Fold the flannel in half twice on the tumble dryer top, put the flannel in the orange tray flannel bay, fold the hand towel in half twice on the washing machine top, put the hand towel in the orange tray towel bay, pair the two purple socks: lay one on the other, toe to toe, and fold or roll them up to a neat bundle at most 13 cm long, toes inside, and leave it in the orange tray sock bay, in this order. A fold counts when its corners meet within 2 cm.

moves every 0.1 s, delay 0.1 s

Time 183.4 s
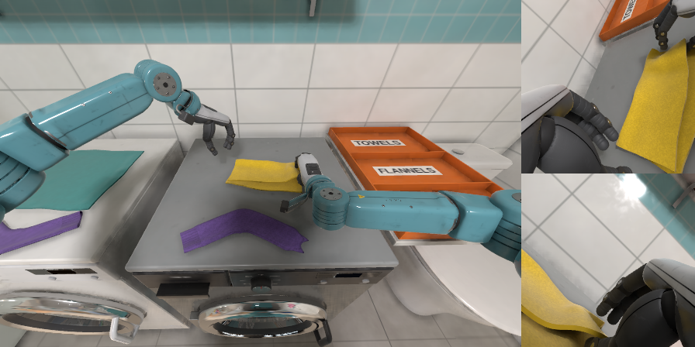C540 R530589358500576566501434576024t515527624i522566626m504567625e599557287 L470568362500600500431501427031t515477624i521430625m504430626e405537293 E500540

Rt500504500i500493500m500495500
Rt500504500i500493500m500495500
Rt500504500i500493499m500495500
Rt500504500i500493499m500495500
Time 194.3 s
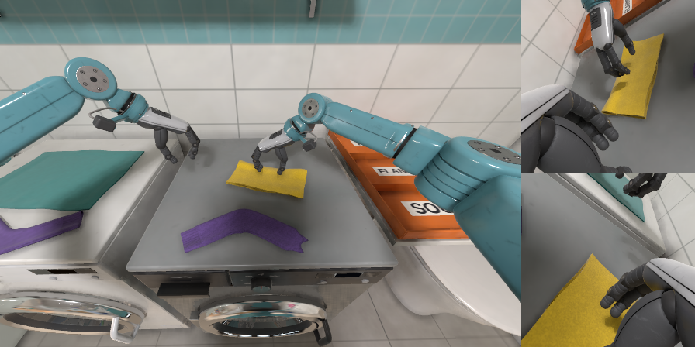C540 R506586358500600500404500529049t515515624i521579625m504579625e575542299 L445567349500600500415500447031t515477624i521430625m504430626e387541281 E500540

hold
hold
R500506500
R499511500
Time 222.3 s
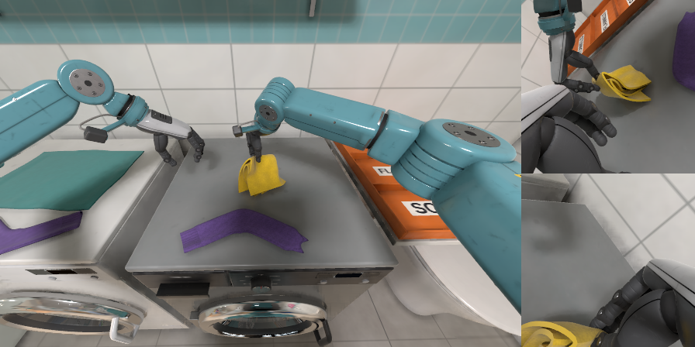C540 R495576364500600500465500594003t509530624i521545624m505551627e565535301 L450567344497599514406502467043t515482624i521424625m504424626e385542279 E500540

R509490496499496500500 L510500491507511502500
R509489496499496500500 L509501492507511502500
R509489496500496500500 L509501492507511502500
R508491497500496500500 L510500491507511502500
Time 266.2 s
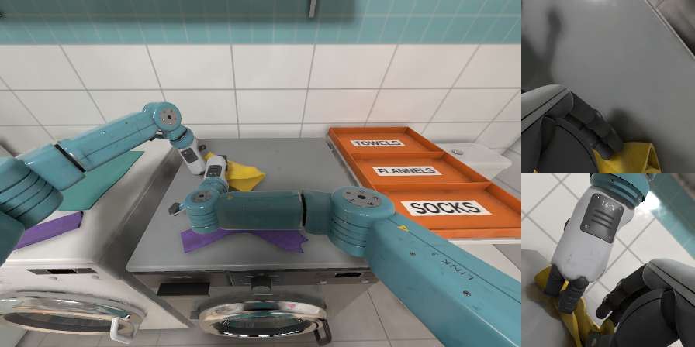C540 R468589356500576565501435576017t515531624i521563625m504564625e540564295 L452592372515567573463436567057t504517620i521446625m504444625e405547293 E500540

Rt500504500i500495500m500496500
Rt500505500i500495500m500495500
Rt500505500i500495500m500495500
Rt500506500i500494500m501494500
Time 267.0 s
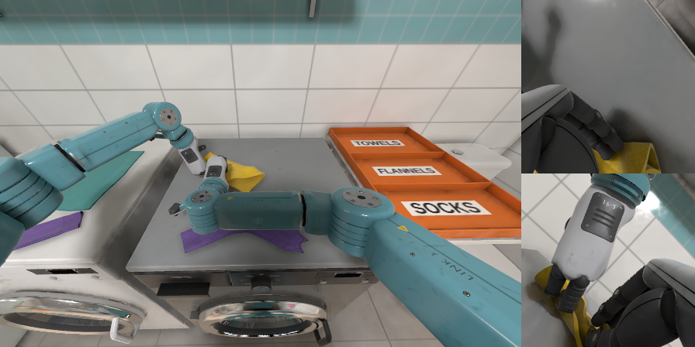C540 R468589356500576565501435576009t516531625i521551626m504560626e540564295 L452592372515567573463436567057t504517620i521446625m504444625e405547293 E500540

Rt502531489i498485493m500488496
Rt504539482i498480489m501485494
Rm501485493
Ri498479489
hold
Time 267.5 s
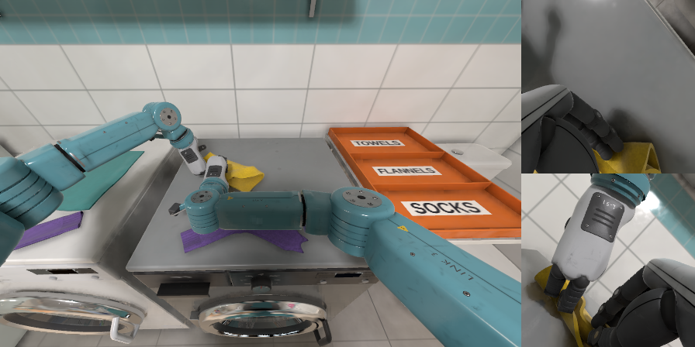C540 R468589356500576565501435576003t515536625i521551625m503559626e540564295 L452592372515567573463436567057t504517620i521446625m504444625e405547293 E500540

R500499500
R503497500
R506494501t505528486
R510492501
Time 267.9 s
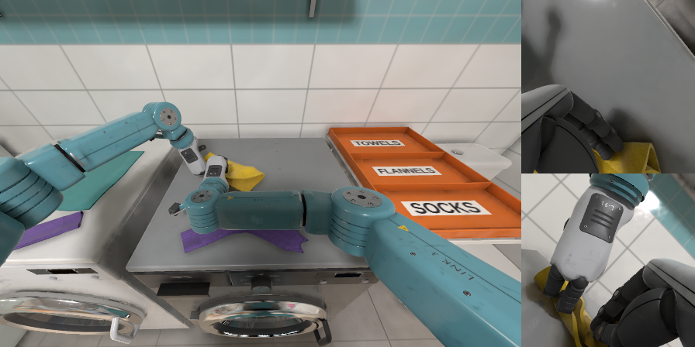C540 R469589356500576565501435576000t514542623i520546623m503556625e542563296 L452592372515567573463436567057t504517620i521446625m504444625e405547293 E500540

R512490502
R515487503t505528485e515491506
R516486504
R516486505
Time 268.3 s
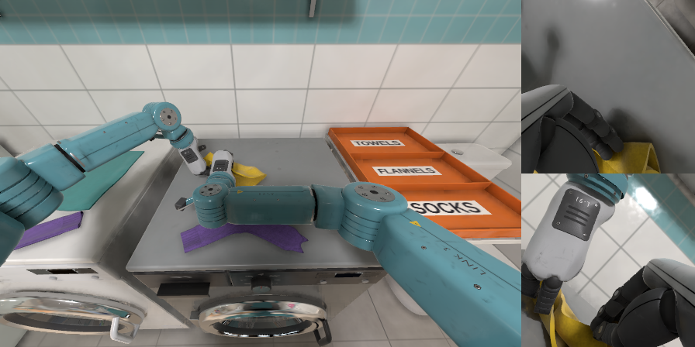C540 R474584357500576565500435576000t514543623i520546623m503556625e548560298 L452592372515567573463436567057t504517620i521446625m504444625e405547293 E500540

R515486506
R516487508
R516488511
R515489513
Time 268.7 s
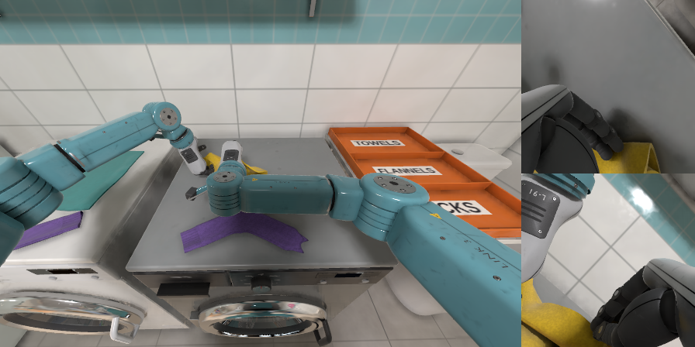C540 R481578360500576565501435576000t514543623i520546623m503556625e555558299 L452592372515567573463436567057t504517620i521445625m504444625e405547293 E500540

R513489513
R512490512
R510492510e508492501
R508494508
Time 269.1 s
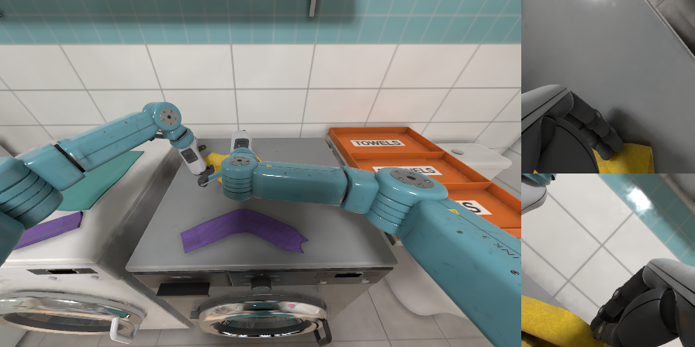C540 R486574365500576565500435576000t514543623i520546623m503556625e559555300 L452592372515567573463436567058t504517620i521445625m504444625e405547293 E500540

R504496505
R502499502
hold
hold
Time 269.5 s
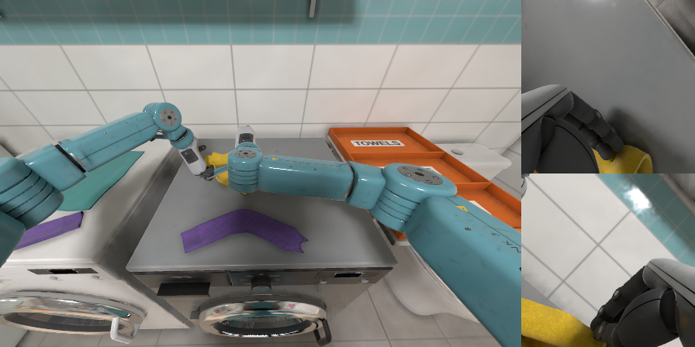C540 R488573367500576565500435576000t514543623i520546623m503556625e560554300 L452593372515567573463436567058t504517620i521445625m504444625e405547293 E500540

hold
hold
L496494494
L493488488
L494490491
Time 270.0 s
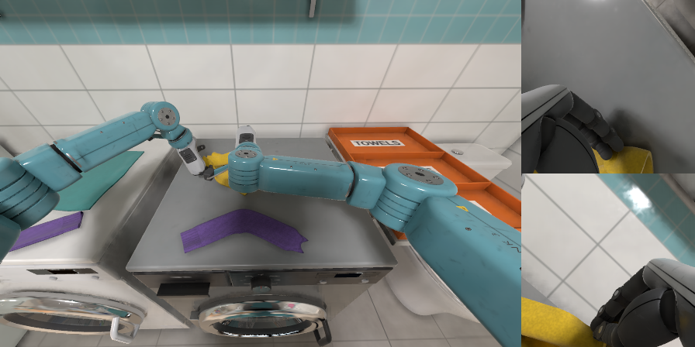C540 R488573367500576565501435576000t514543623i520546623m503556625e560554300 L451590369515567573463435567058t504517620i521445625m504443625e402546292 E500540

L498496497
hold
hold
hold
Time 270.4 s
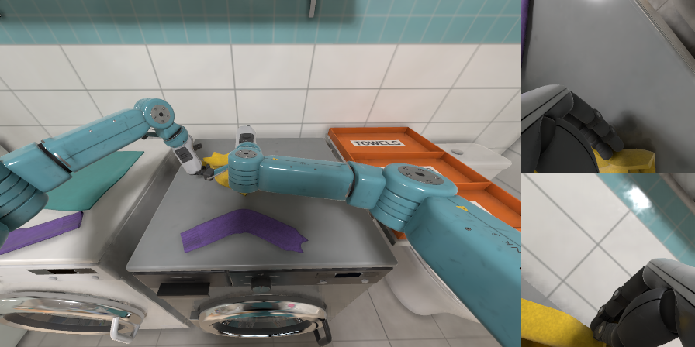C540 R488573367500576565501435576000t514543623i520546623m503556625e560554300 L450589369515567573463436567058t504517620i521445625m504443625e401546291 E500540

L499497499499498499500t509477505i500478500m500476500
L498493499498495498500t511471505i500480500
L497489498496492496500i500480500
L496487497495490495500t505486500i500490500m500493500
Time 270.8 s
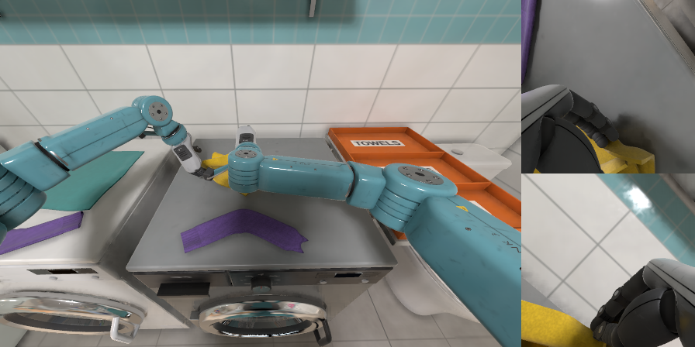C540 R488573367500576565501435576000t514543623i520546623m503556625e560554300 L449587368512569572456439566054t513492625i521425625m504421625e401545291 E500540

L495485497494488494500i500494500
L495484497493486493500
L496485498493485492500
L497486499493485492500
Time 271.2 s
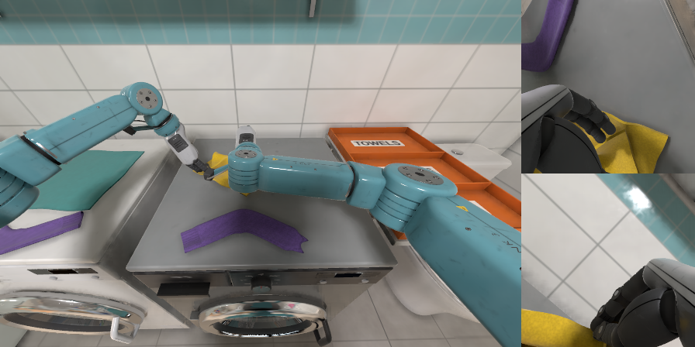C540 R488572367500576565501435576000t514543623i520546623m503556625e560554300 L447580367506574567438450561052t515486624i521420625m504419625e400543291 E500540

L498488499492486492500
L499490500492486493500
L501493501493485493500
L501494502493485492500
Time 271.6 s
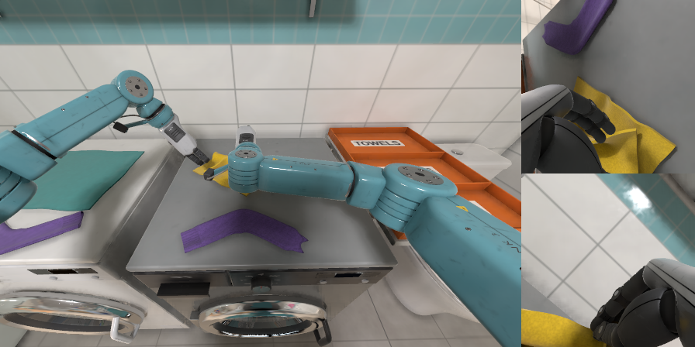C540 R488573367500576565501435576000t514543623i520546623m503556625e560554300 L447576366500581559421464550052t515486624i521420625m504419625e400542291 E500540

L501496502493486492500
L501496502493486493500e500497500
L502496502493485493500
L501495502493485493500
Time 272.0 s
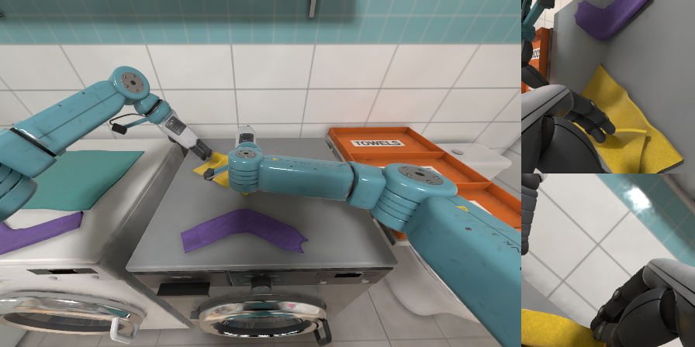C540 R488572367500576565501435576000t514543623i520546623m503556625e560554300 L447574367498587549409478534052t515486624i521420625m504419625e401541291 E500540

L501496502493485492500
L501497502493485492500
L501497503493486492500
L502496503493486493500
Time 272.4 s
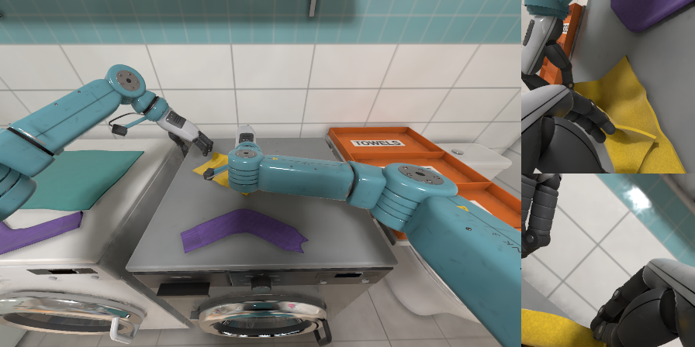C540 R488572367500576565501435576000t514543623i520546623m503556625e560554300 L447573367499592539401492515052t515486624i521420625m504419625e401541291 E500540

L502497502493486493500
L502497503493485492500
L501498503493485492500
L501498503493485493500
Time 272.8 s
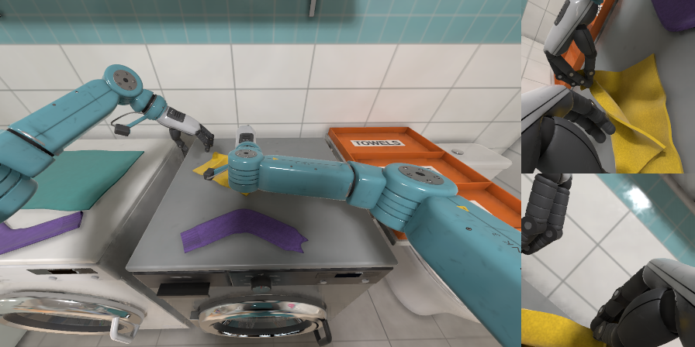C540 R488572367500576565501435576000t514543623i520546623m503556625e560554300 L448572368502596529400504494052t515486624i521420625m504419625e401542291 E500540

L501499503493485493500e497498498
L501499503493486492500
L501499502493486492500
L501500502493485492500
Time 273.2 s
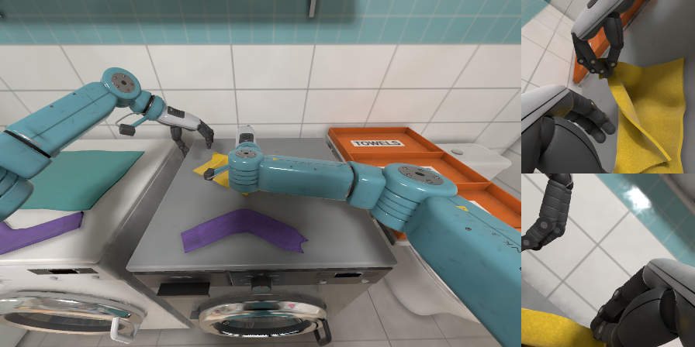C540 R488573367500576565501435576000t514543623i520546623m503556625e560554300 L449572369507598520405513472052t515486624i521420625m504419625e399542290 E500540

L502500503493485493500
L502500503493486493500
L503500503493486492500
L503501503493485492500
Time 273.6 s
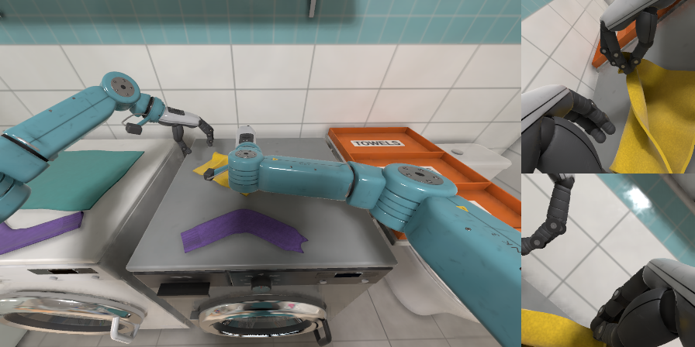C540 R488573367500576565501435576000t514543623i520546623m503556625e560554300 L450572370515598511415518450052t515486624i521420625m504419625e398543289 E500540

L503500503493485493500
L504500502493486493500
L504501503493486492500
L504502503493485492500
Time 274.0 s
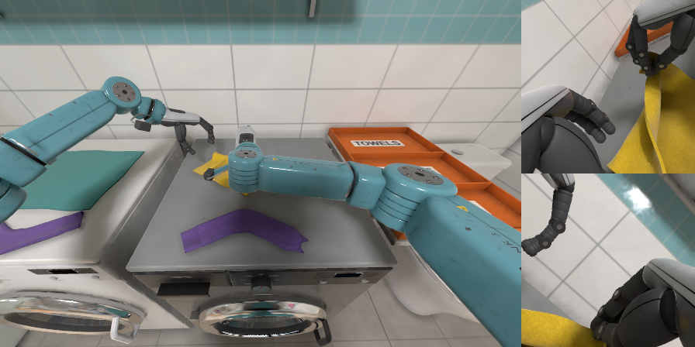C540 R488573367500576565501435576000t514543623i520546623m503556625e560554300 L452572371524597505430521431052t515486624i521420625m504419625e397544289 E500540

L503502503493485493500e496498497
L504502503493486493500
L504501503494487493500
L504502503495488494500
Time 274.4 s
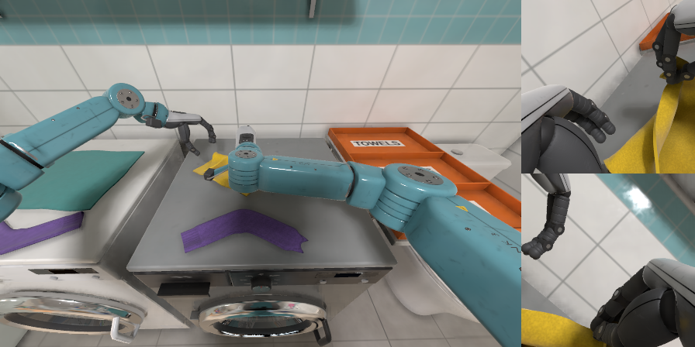C540 R488573367500576565501435576000t514543623i520546623m503556625e560554300 L454573372533594501449519416052t515486624i521420625m504419625e395544288 E500540

L503502502496491496500
L502501502497494497500
L501500501
hold
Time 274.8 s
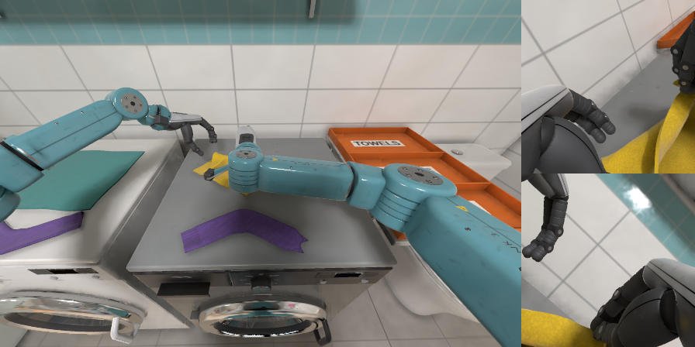C540 R488573367500576565501435576000t514543623i520546623m503556625e560554300 L455573373537593500458517411052t515486624i521420625m504419625e395544288 E500540

hold
L500501498499498499500t500495500i500505500m500505500
L501504496498495498500
L501506495498491498500t500495500i500505500m500505500
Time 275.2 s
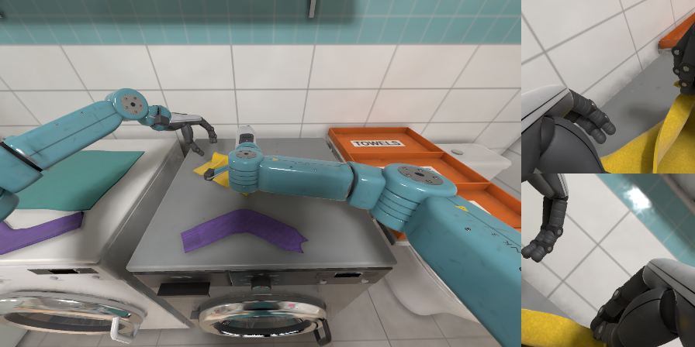C540 R488573367500576565501435576000t514543623i520546623m503556625e560554300 L456574372539592500461517409045t515483624i521423625m504423626e394544287 E500540

L502508493497489498500t501500500i500501500m500501500
L502509492496486497500t501493499i500505499m500503499e489495493
L502511491496484496500t500499500i500502500m500502500
L502511492496484496500t500496500i500503500m500502500
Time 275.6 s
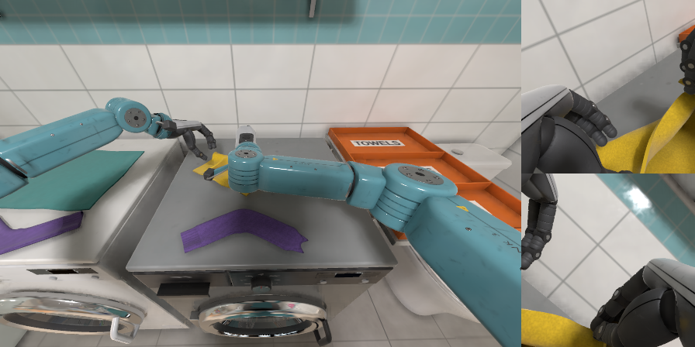C540 R488572367500576565501435576000t514543623i520546623m503556625e560554300 L456577369542591504481513403037t516479624i521427625m504426625e390542283 E500540

L503510493495484496500t500489498i500508499m500505499
L502510494495483496500t500497500i500502500m500501500
L502511495495484497500t500503500i500498500
L504513497497488497500
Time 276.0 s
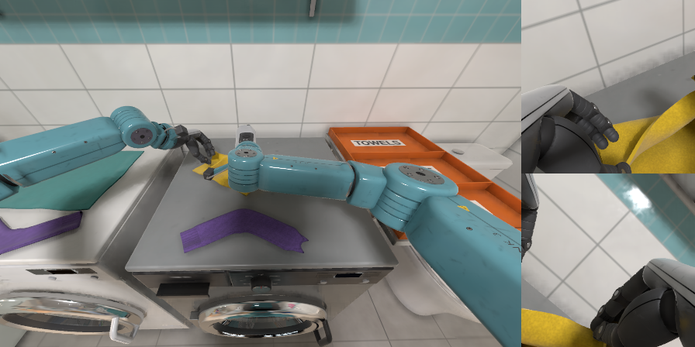C540 R488572367500576565501435576000t514543623i520546623m503556625e560554300 L457581366545589508505507400031t516475624i521430625m504428625e388543282 E500540

L506515499498493498500m500499500
L507515501499496499500
L507514501
L506511501500500500500
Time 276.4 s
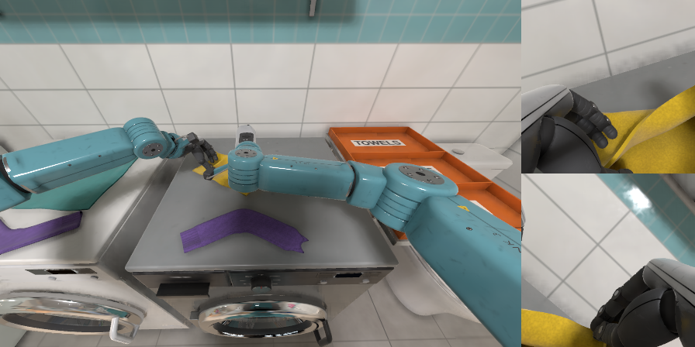C540 R488572367500576565501435576000t514543623i520546623m503556625e560554300 L460587366546588510512505401037t515479624i521427625m504427625e390546283 E500540

L504508501
L502504502
hold
L500500500
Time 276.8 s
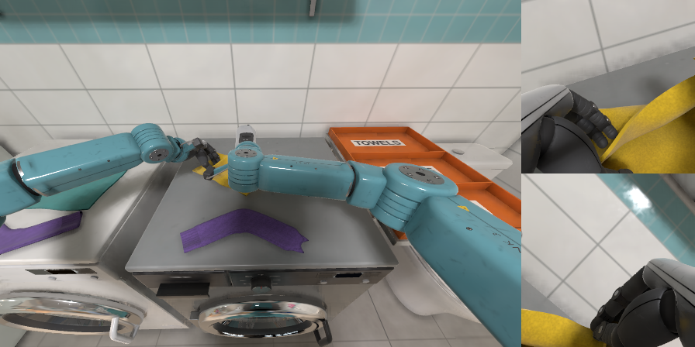C540 R488572367500576565501435576000t514543623i520546623m503556625e560554300 L461589367546588510512505401037t515479624i521427625m504427625e391547284 E500540

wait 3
Lt500496500i500504500m500505500
L500501501
L501502501i500504500
L501503501t500497500i500504500m500505500
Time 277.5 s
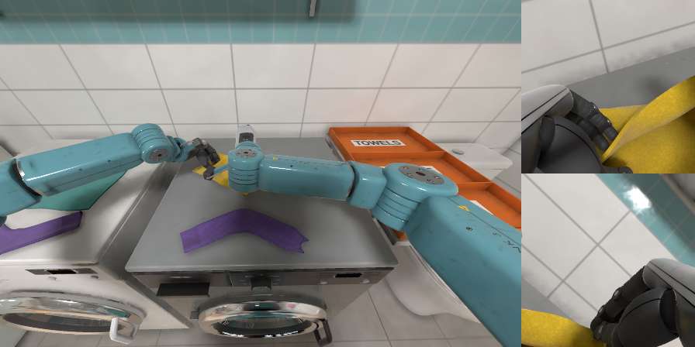C540 R488572367500576565501435576000t514543623i520546623m503556625e560554300 L461590367546588510512505401030t516476624i521431625m504432625e391547284 E500540

L501502501t500497500i500504500
L500501501i500504500m500505500
Lt499497500i500504500m500505500
Lt499497500i500504500m500505500
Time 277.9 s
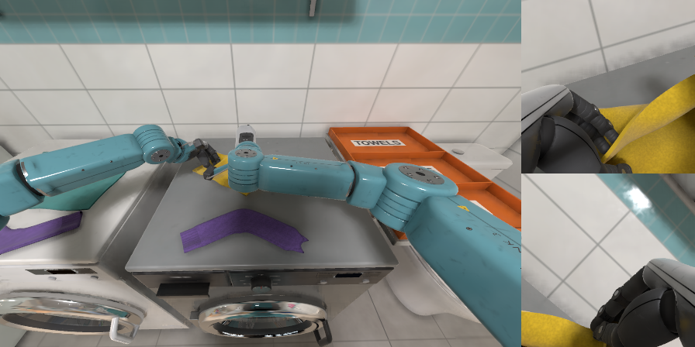C540 R488572367500576565501435576000t514543623i520546623m503556625e560554300 L461590367546588510512505401022t516473624i521435625m504437625e392547285 E500540

Lt500497500i500504500m500505500
Lt500497500i500504500m500505500
Lt500496500i500504500m500505500
Li500504500m500505500
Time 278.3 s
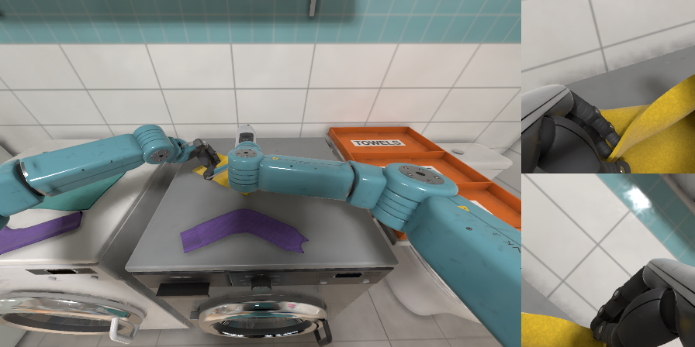C540 R488572367500576565501435576000t514543623i520546623m503556625e560554300 L461590367546588510512505401013t515470624i521440625m504443625e392547285 E500540

Lt500496500i500505500m500505500
Lt500496500i500505500m500505500
Li500505500m500505500
Lt500496500i500505500m500505500
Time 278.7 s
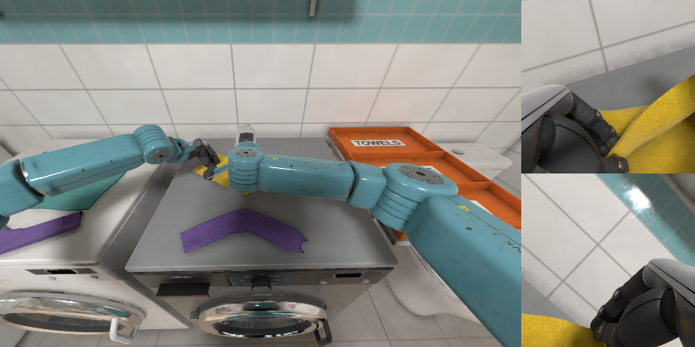C540 R488572367500576565501435576000t514543623i520546623m503556625e560554300 L461590367546588510512505401003t515465624i521446625m504449626e392547285 E500540

Lt500496501i500505500m500505500
Lt500496500i500505499
Lt500494500i500506499
Lt500493499
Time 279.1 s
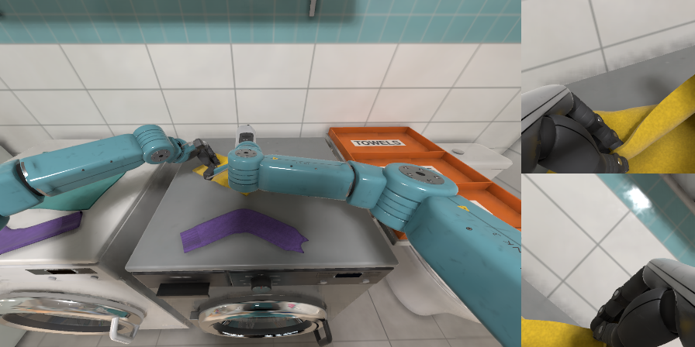C540 R488572367500576565501435576000t514543623i520546623m503556625e560554300 L461590367546588510512505401000t515465625i522449626m504451627e392547285 E500540

Lt501484495i499510496m500506496
Lt503471488i497518492m501510494
R500501499 L500500500501500501500t504462481i496524488m502513492
R499503497 L500498499503500504500e499495499
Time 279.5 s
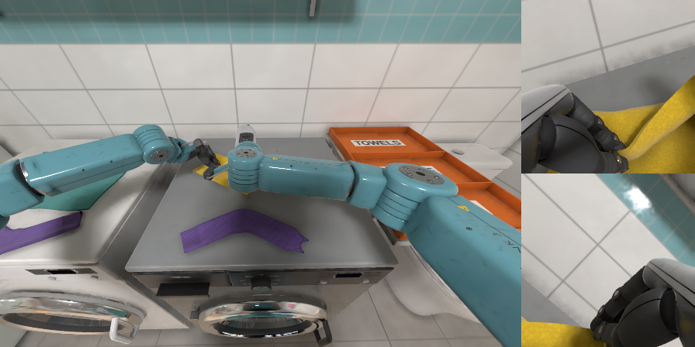C540 R488572366500576565501435576000t514543623i520546623m503556625e560554300 L461590367546588510512506401000t516463625i522452625m504453626e392547285 E500540

R499507495 L498495497506500507500
R499511492 L497490495509501510500
R498515491 L496489494511501513500
R498516490 L496489494512501514500
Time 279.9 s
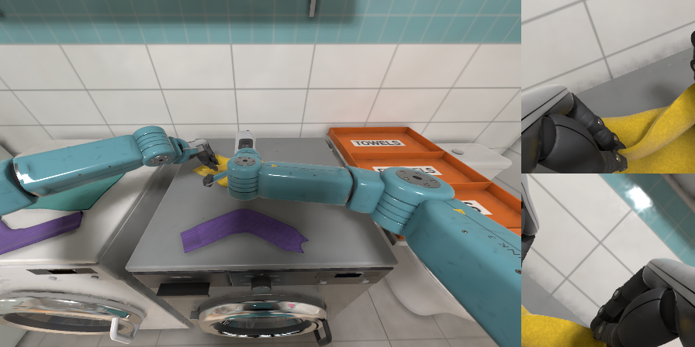C540 R488577364500576565501435576000t514543623i520546623m503556625e560557299 L460587366533592521509519402000t515462625i521453625m503454625e390545284 E500540

R497516490e498506498 L496489494513501513500
R497515490 L497489494513501513500
R497515490 L497489494512500513500
R498516490 L496490494512500514500
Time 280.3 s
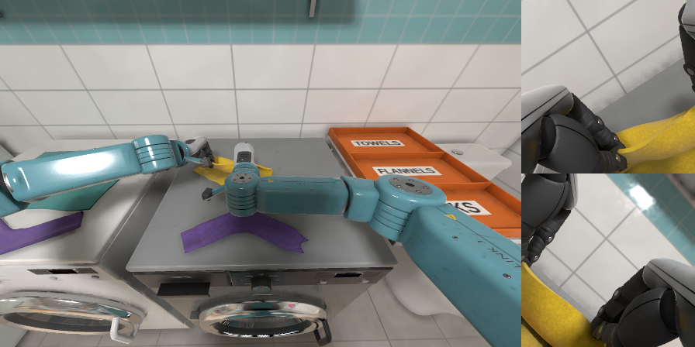C540 R486584359500576565501435576000t514543623i520546623m503556625e559561299 L458583364516591538502538408000t515462625i521453625m503454625e389545283 E500540

R498514492 L496491495511501512500
R497511493 L497493496508501509500
R498506496 L498495498505500506500
R500503498
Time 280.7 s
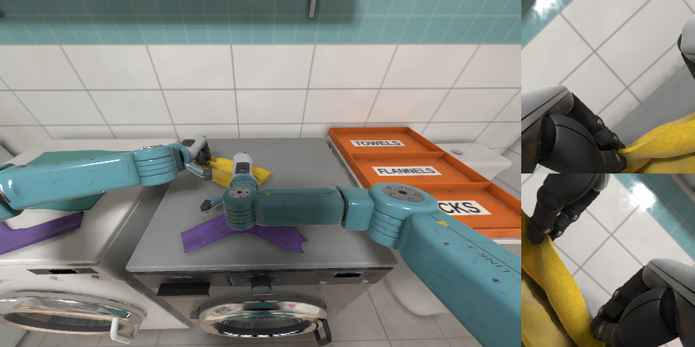C540 R485588357500576565501435576000t514543623i520546623m503556625e558564298 L456579363504587549495549413000t515462625i521453625m503454625e389545282 E500540

hold
hold
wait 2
R500499501t505524488i499487492m502490495
R500498502t503506497i500503500m501502499
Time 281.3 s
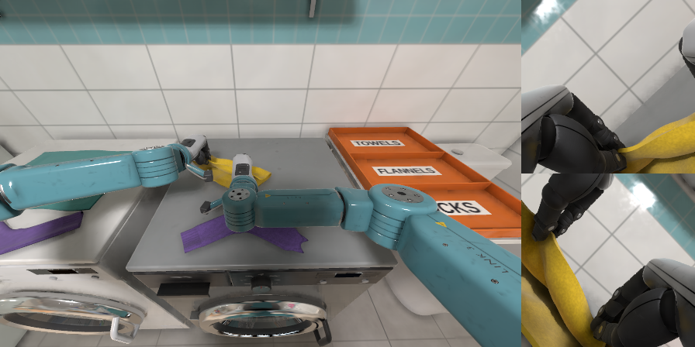C540 R485588356500576565501435576000t514543623i520546623m503556625e558564298 L456579363503587550495550413000t515461625i522452625m503454625e389545282 E500540

R499497502t501484501i501521502m501514500
Rt501475502i501526502m500519500
Rt500469502i500525501m501518500
R500499500t500482501i500524499m501513499
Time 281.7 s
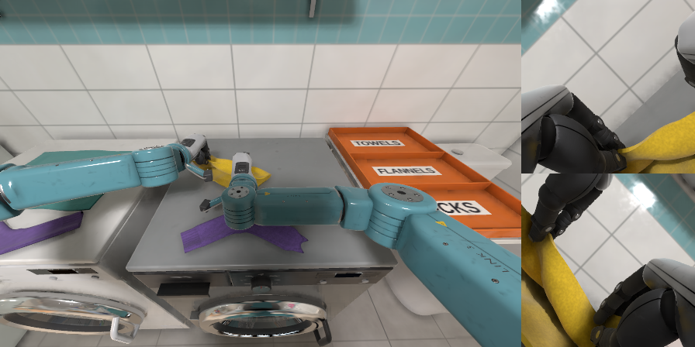C540 R485587357500576565501435576026t515527624i521565625m504573626e558563298 L456579363503587550495550413000t515461625i522452625m503454625e389545282 E500540

Rt500493500i499519499m501508499
Ri499515499m501503499
Ri499510499m501498499
Ri499506500m501494499
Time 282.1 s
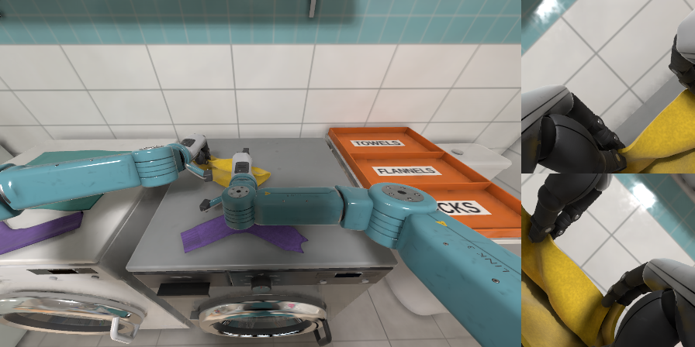C540 R485587357500576565500435576054t515515624i521583624m504587625e558563298 L456579363503587550495550413000t515461625i522452625m503454625e389545282 E500540

Ri499504500m501492499
Ri499502501m501491500
Ri499501501m501490500
R500499499i499500501m501490499
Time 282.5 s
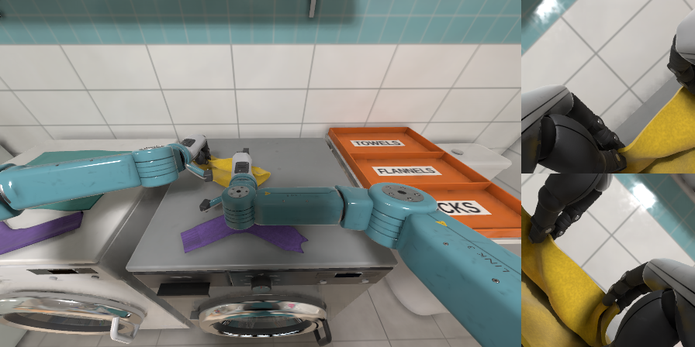C540 R485587357500576565500435576052t515515624i521582625m504582625e558563298 L456579363503587550495550413000t515461625i522452625m503454625e389545282 E500540

R500498496i500500501m501491499
R500495493i500500501
R501493490i500500501 L500498499
R503491490i499499500m500497500e504494502 L500495499
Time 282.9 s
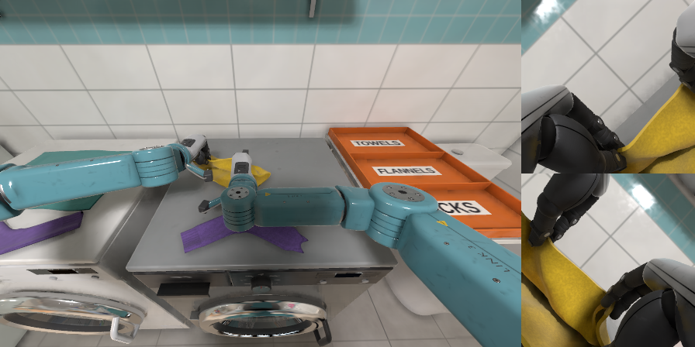C540 R485585354500576565500435576047t515516624i521581626m505575625e559563298 L456579363503587549495550413000t515461625i522452625m503454625e389545282 E500540

R506491492499500500500m500499500 L501492499e500493500
R509491496495500500500i499498499 L501491499
R511491500490500500500i499499500m500501500 L501489499
R512492503486500500500i499499500m500502501 L500488499
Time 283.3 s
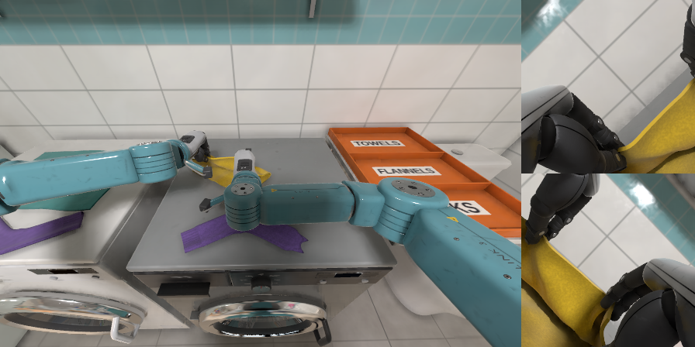C540 R489582352500581559500441581045t515516624i521579625m504574625e562560299 L456576363503587550495550413000t515461625i522452625m503454625e389542283 E500540

R512493505485500500500i499499500m500503501 L499486500
R512494505488501500500m500503501 L498486500
R509496504492500500500i500498500m500503500 L499489500
R505498503495500500500m500503500 L500494500
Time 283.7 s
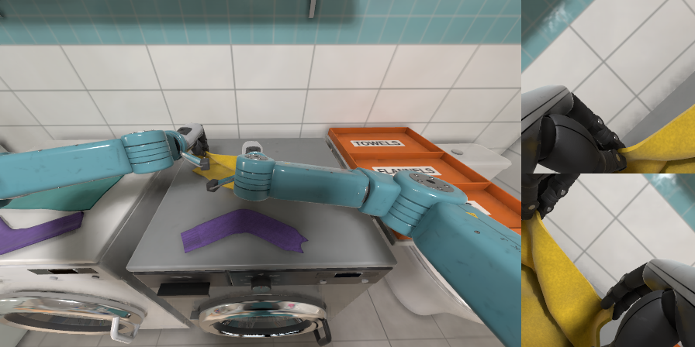C540 R493580353500590544500456590046t515516624i521579625m504576625e566557299 L456570362503587550495550413000t515461625i522452625m503454625e388540282 E500540

hold
Rm500502500
R500500500
hold
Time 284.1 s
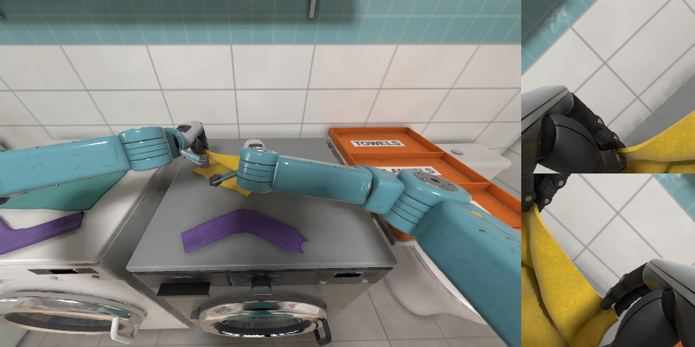C540 R494580354500590543501457590047t515516624i521578626m504578625e566557299 L456570362503587549495550413000t515461625i522452625m503454625e388540282 E500540

hold
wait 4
R500498500i500499499
R500496499
R500493499m501500500
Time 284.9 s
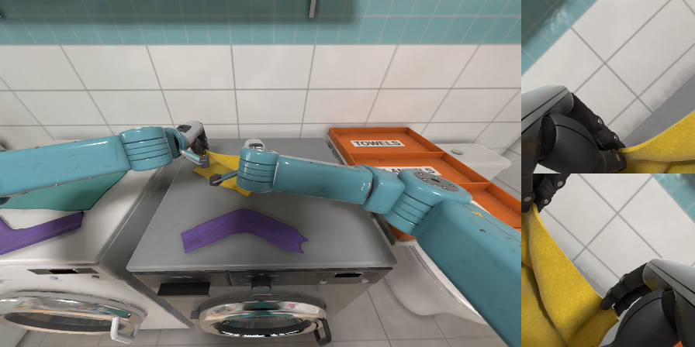C540 R494579354500590543501457590047t515516624i521577625m504579625e566556299 L456570362503587549495550413000t515461625i522452625m503454625e388540282 E500540

R500491499
R500492502m500499500
R500495505i500501501m500499500
R500497508
